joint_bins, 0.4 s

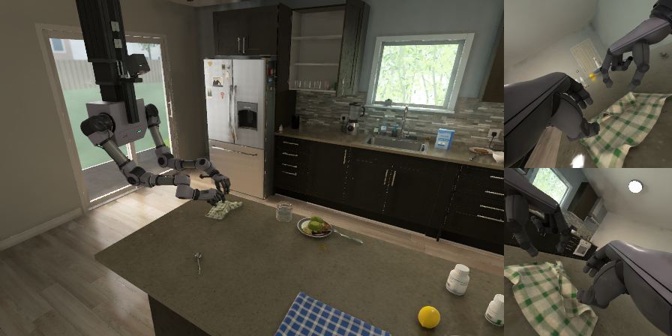R joints 25 -11 71 39 -39 -47, 677 -48 73, 43 37 -83, 73 39 56, 36, tips 15 21 124, 23 72 125, 5 72 125, -11 40 66, -27 38 60. L joints 20 -11 78 36 -40 -43, 659 61 77, 44 -35 -82, -75 36 -56, 37, tips 15 -21 124, 23 -72 125, 5 -73 125, -11 -40 66, -27 -37 59. Torso joints 600. Base. Camera 1320 -1308 852, -30 88 -37, 94 33 0

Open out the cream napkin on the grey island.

127 131 131 134 123 125 97 128 128 128 128 128 128 128 128 128 128 128 128 128 128 128 128 128 128 128 128 128 98 128 128 128 128 128 128 128 128 128 128 128 128 128 128 128 128 131 139 125
